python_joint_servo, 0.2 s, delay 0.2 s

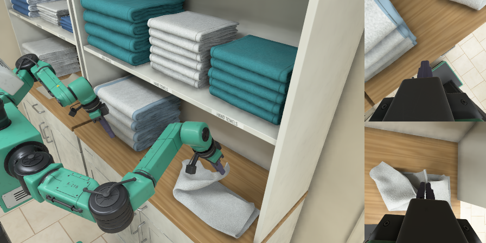R joints 92 78 -83 97 77 -73 20, 553 -442 144, 48 -8 -87, -1 -100 9, 3. L joints 113 38 -97 133 90 -74 65, 401 -4 143, 29 -18 -94, -53 -85 0, 0. Torso joints 680. Camera -37 -865 810, 58 60 -55, 72 -69 0
right.servo_j([1.598, 1.361, -1.446, 1.701, 1.342, -1.272, 0.354])
right.gripper.move(0.003)
left.servo_j([1.981, 0.659, -1.687, 2.329, 1.577, -1.294, 1.131])
left.gripper.move(0.000)
torso.move(0.680)

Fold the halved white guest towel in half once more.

right.servo_j([1.518, 1.302, -1.472, 1.414, 1.389, -1.187, 0.138])
right.gripper.move(0.004)
